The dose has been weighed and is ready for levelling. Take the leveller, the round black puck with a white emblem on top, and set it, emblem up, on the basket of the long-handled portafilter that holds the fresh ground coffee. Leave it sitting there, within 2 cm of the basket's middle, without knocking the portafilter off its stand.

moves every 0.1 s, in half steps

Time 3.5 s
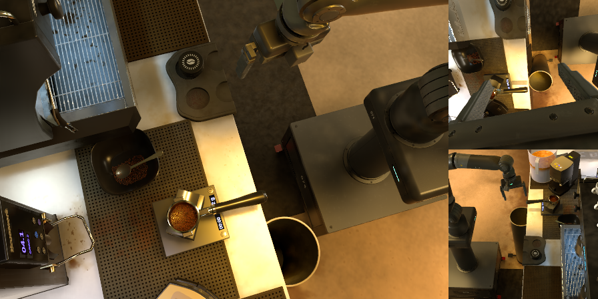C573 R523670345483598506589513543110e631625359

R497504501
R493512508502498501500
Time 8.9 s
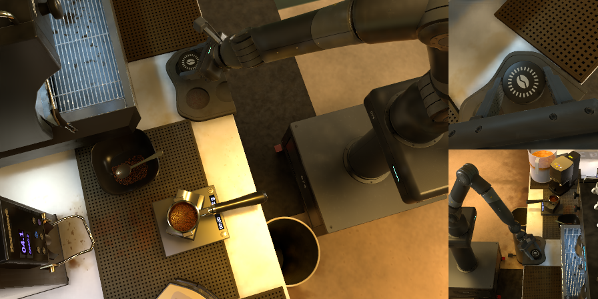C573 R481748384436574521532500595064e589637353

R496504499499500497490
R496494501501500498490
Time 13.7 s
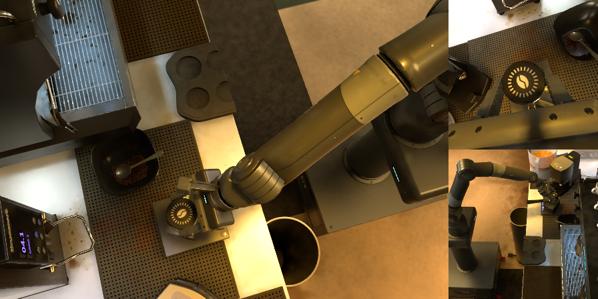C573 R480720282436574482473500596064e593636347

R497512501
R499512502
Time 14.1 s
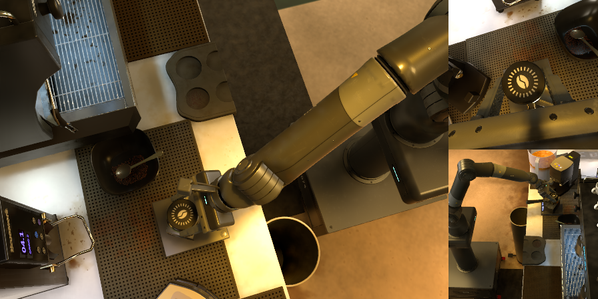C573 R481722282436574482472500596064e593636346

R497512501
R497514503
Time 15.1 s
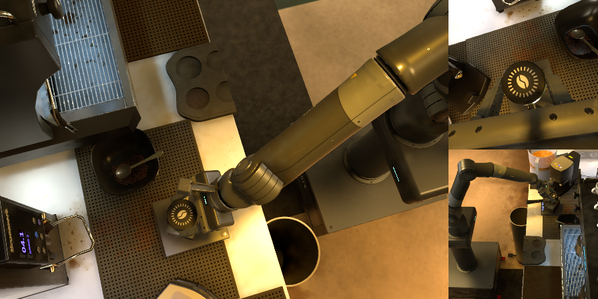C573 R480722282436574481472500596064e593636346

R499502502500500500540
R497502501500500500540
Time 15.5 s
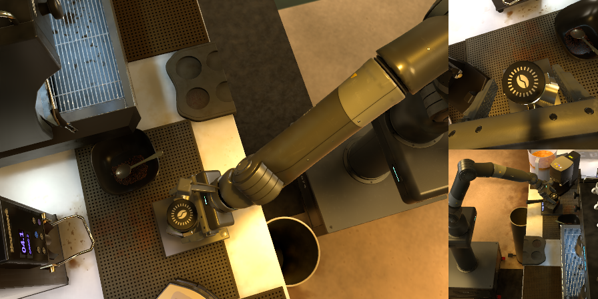C573 R480722282436574481472500596093e593636346

hold
hold
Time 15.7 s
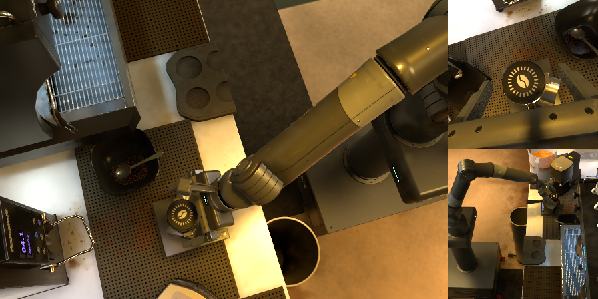C573 R480722282436575482472500596110e593636346

R499500502
R505490504
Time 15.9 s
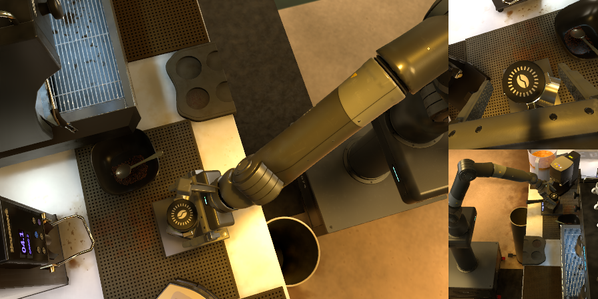C573 R481722282436575482472500596110e593636346

R513476507
R524460511
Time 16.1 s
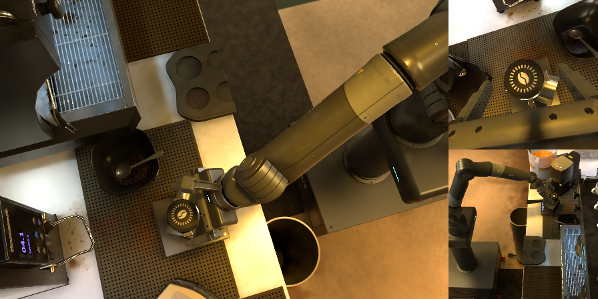C573 R483719283436575482472500596110e595635347

R531450513
R537440515
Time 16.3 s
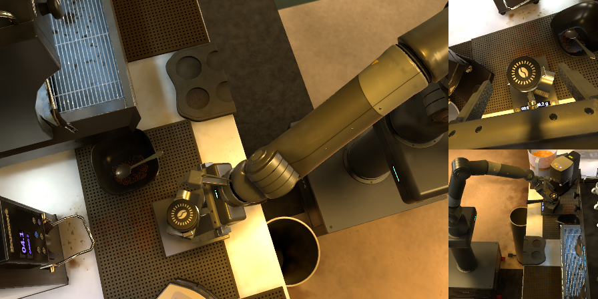C573 R487713284436574482472500596110e599633349

R540436514
R536438513
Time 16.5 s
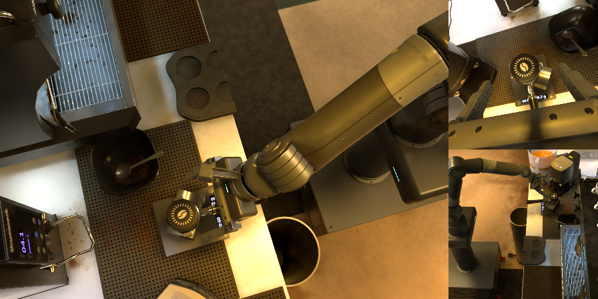C573 R491705285436574482472500596110e605631351

R532448511
R524458509
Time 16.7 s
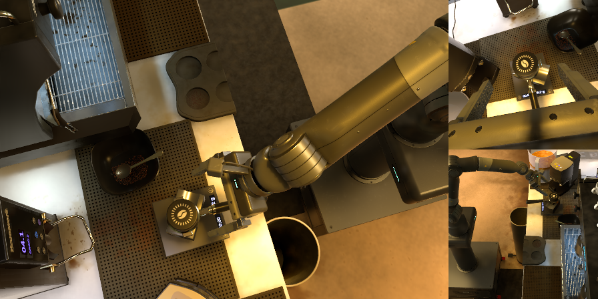C573 R495700286436574481472500596110e611629352

R518468509
R508484507
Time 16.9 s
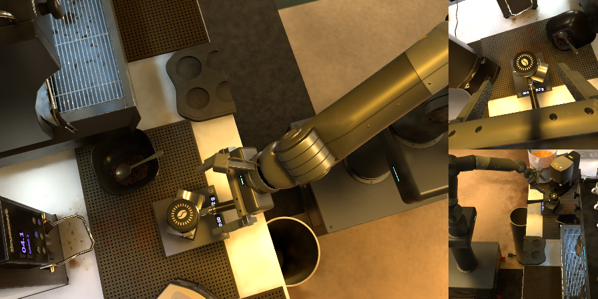C573 R496697287436575482473500596110e614628353

hold
hold
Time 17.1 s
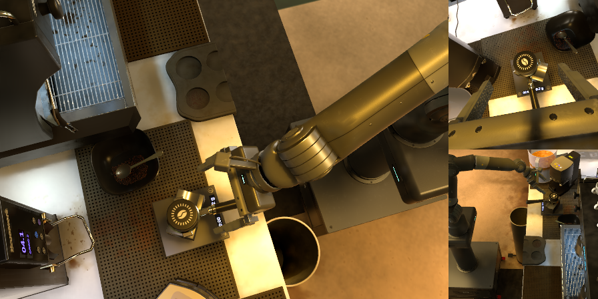C573 R497696287436575482473500596110e615628353

R497504501
hold
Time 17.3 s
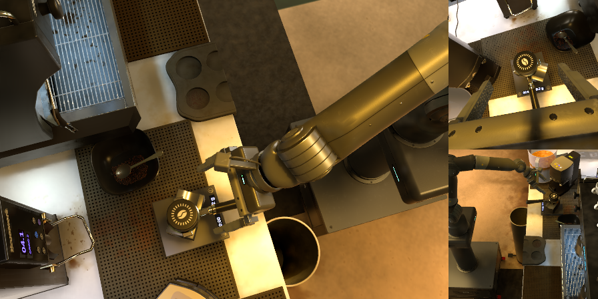C573 R497696287436575482473500596110e615628353

hold
hold
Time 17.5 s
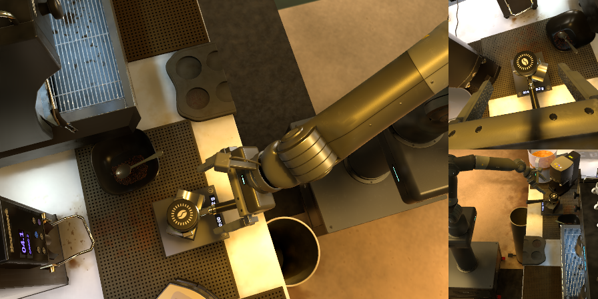C573 R497696287436575482473500596110e615628353

hold
hold
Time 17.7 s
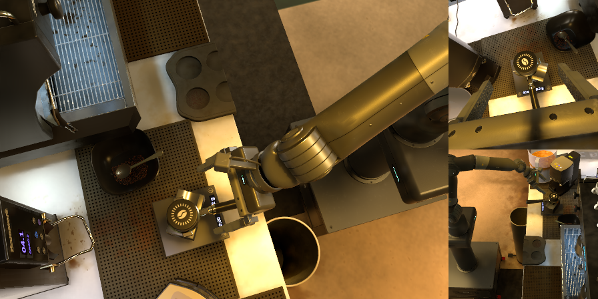C573 R497696287436575482472500596110e615628353

done
